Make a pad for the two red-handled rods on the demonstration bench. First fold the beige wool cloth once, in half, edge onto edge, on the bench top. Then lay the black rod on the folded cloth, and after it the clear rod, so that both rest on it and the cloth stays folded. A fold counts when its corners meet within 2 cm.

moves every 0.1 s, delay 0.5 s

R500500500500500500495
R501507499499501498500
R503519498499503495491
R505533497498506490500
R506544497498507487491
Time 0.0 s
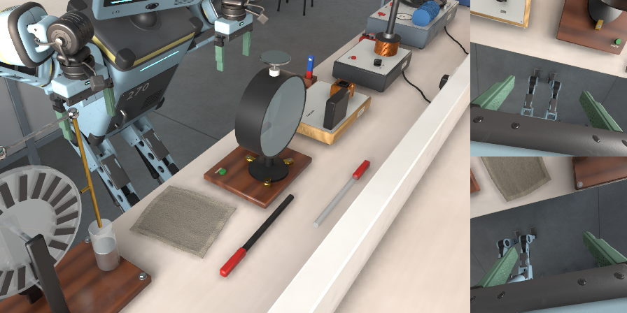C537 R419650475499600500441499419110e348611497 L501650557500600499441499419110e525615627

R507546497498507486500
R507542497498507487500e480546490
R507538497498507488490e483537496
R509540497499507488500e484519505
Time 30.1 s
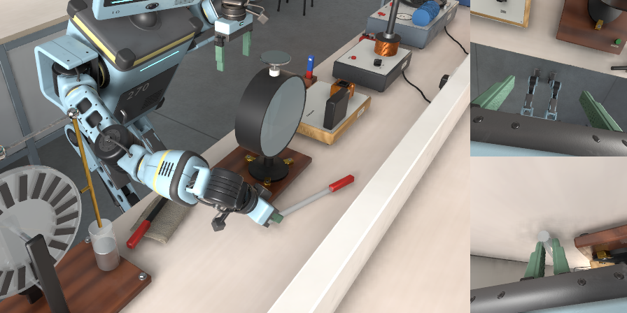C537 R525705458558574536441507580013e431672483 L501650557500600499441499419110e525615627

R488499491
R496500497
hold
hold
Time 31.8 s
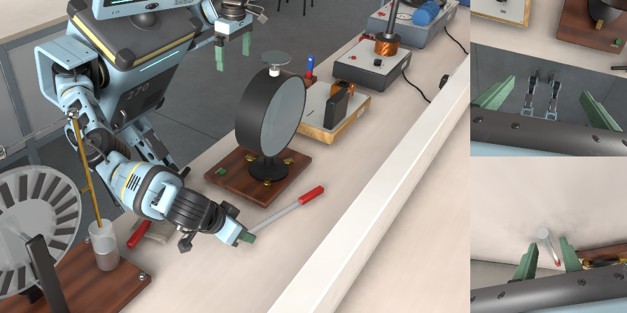C537 R508705445554575538436507577036e423671478 L500650557500600499441499419110e525615627

R512502510489502512500
R511501508490502510500
R509502506492501509500
R507501505494501507500
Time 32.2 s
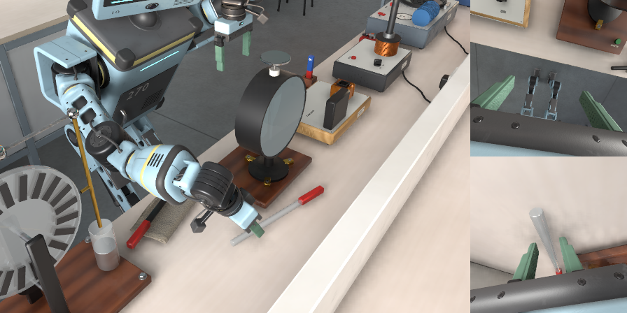C537 R512705449542587526437508577036e428668480 L500650557500600499441499419110e525615627

R505502505495501505490
R503502502497501503500
hold
R500501500
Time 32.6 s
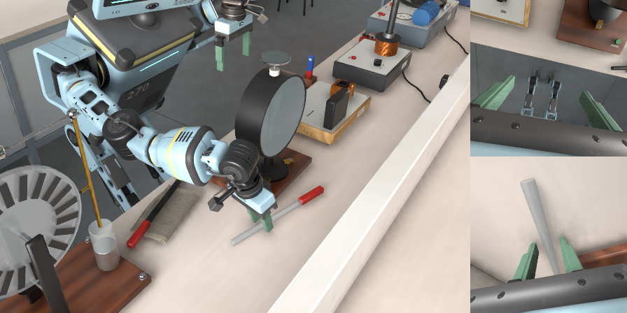C537 R518706453525596508437510577036e437664486 L501650557500600499441499419110e525615627

hold
R499500500500499500474
R500500500
R500501500500500500500
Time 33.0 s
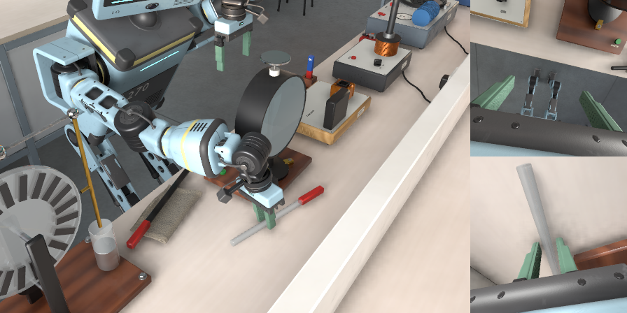C537 R520706455519598502437510577026e443661491 L501650557500600499441499419110e525615627

hold
R499497499
R498490499
R495483497
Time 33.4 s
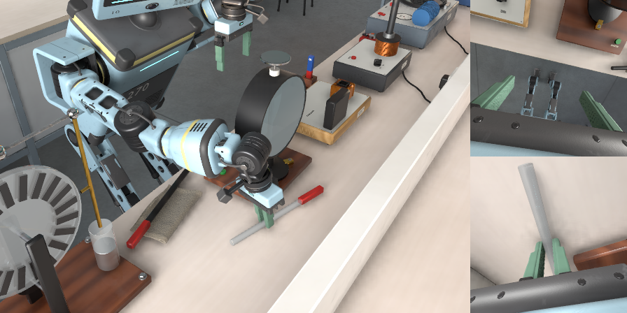C537 R520706455519598502437510577014e443661491 L501650557500600499441499419110e525615627

R490480496e489490490
R488481494e487490489
R488483494
R492488496
R496493498
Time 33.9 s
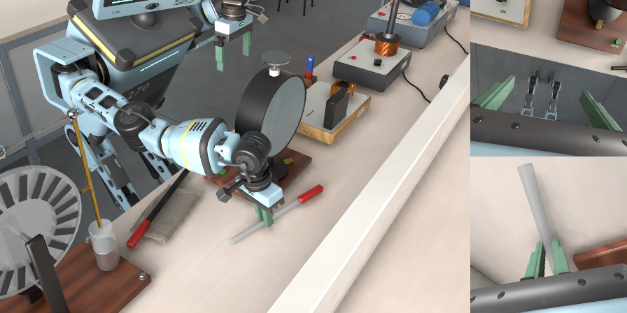C537 R520705455519598502437510577013e442661491 L501650557500600499441499419110e525615627

hold
hold
hold
R489497495501497500500
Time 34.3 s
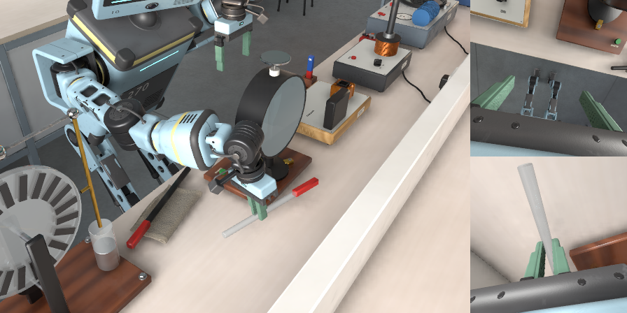C537 R515697453519598502437510577013e438657487 L500650557500600499441499419110e525615627

R477493490501493500500
R463490486501488500500
R454489488502485501500
R451492494502483501500
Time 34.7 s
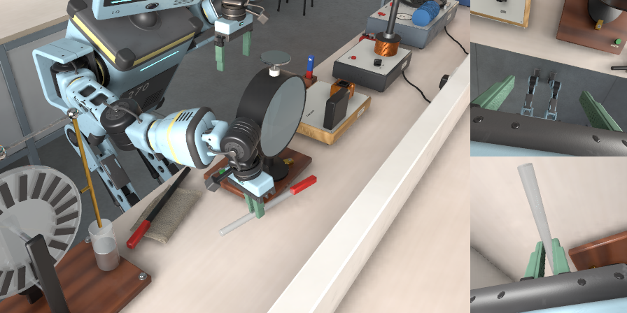C537 R514695452519598502437510577013e437656486 L501650557500600499441499419110e525615627

R452497501501482500500e452506479
R449502504500482499500
R446506504500483499500
R445510503500486499500
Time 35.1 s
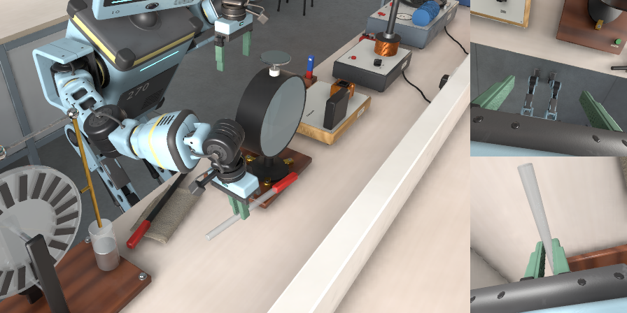C537 R502692448518598506427509568013e428657480 L501650557500600499441499419110e525615627

R448513503499489499500
R459518506500492500500
R473522508500496500500
R486520507
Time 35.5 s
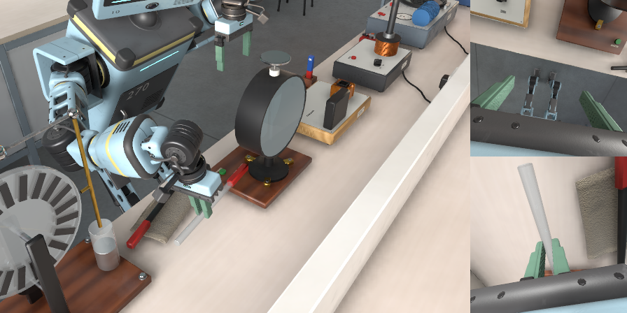C537 R480692448516598510412509547013e407660471 L501650557500600499441499419110e525615627

R494515503
R499508501
hold
hold
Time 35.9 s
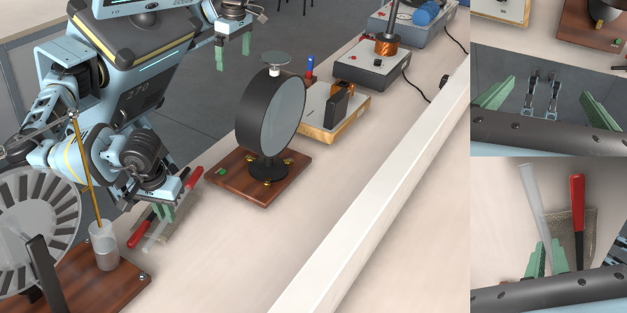C537 R462697449515598511407511534013e384665469 L500650557500600499441499419110e525615627

R500500500
R500500500500500500511
R501500500
R502500499
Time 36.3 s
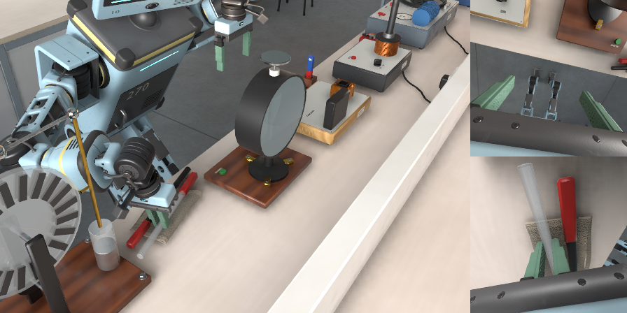C537 R458704451515598511406511533013e378668469 L501650557500600499441499419110e525615627

R502499499
R500497500
R499487500
R498477500500500500509e502489499
R495468504
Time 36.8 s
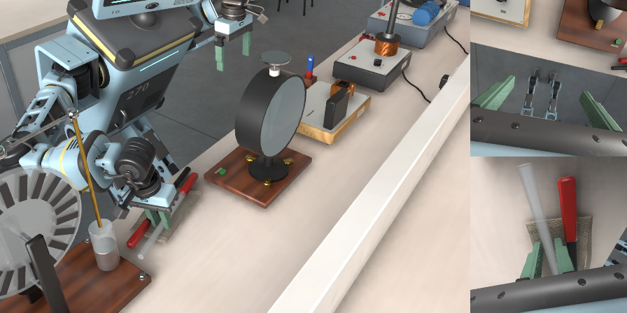C537 R458704451515598511406511533024e379668469 L501650557500600499441499419110e525615627

R490465511500500500519
R485467520
R481473527500500500524
R480476530
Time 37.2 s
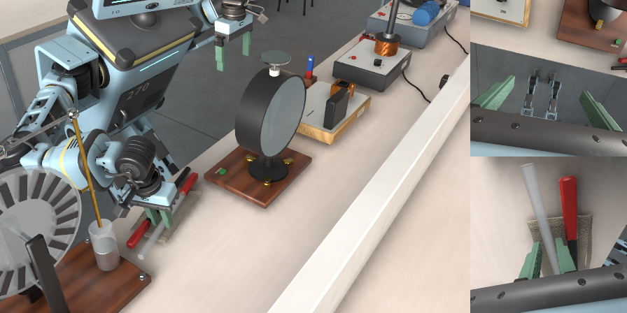C537 R458701451515598511406511533024e379667469 L501650557500600499441499419110e525615627

R481478529501500501514
R485482523
R489487517
R495494509
